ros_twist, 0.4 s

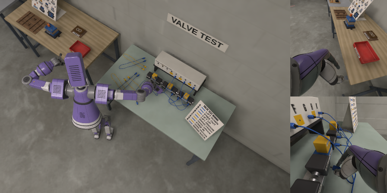R 329 -697 62, 46 -21 -86, -62 -77 -14, 1, tips 17 36 124, 17 59 124, 6 45 63, -10 43 56. L 420 300 244, 30 -54 -79, -38 -82 42, 13, tips 15 -27 124, 15 -67 125, 7 -43 74, -10 -40 66. Base. Camera -732 -589 2198, 41 2 -91, 11 -99 2

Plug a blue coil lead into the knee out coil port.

right_twist: {linear: {x: 0.003, y: -0.004, z: 0.002}, angular: {x: 0.05, y: 0.10, z: 0.19}}
right_gripper: {position: 0.000}
right_thumb: {thumb_x: 0.000, thumb_y: 0.000, thumb_z: 0.000}
right_index: {index_x: 0.000, index_y: 0.000, index_z: 0.000}
right_middle: {middle_x: 0.000, middle_y: 0.000, middle_z: 0.000}
right_ring: {ring_x: 0.000, ring_y: 0.000, ring_z: 0.000}
left_twist: {linear: {x: 0.000, y: 0.000, z: 0.000}, angular: {x: 0.00, y: 0.00, z: 0.00}}
left_gripper: {position: 0.013}
left_thumb: {thumb_x: 0.000, thumb_y: 0.000, thumb_z: 0.000}
left_index: {index_x: 0.000, index_y: 0.000, index_z: 0.000}
left_middle: {middle_x: 0.000, middle_y: 0.000, middle_z: 0.000}
left_ring: {ring_x: 0.000, ring_y: 0.000, ring_z: 0.000}
cmd_vel: {linear: {x: 0.000, y: 0.000}, angular: {z: 0.000}}
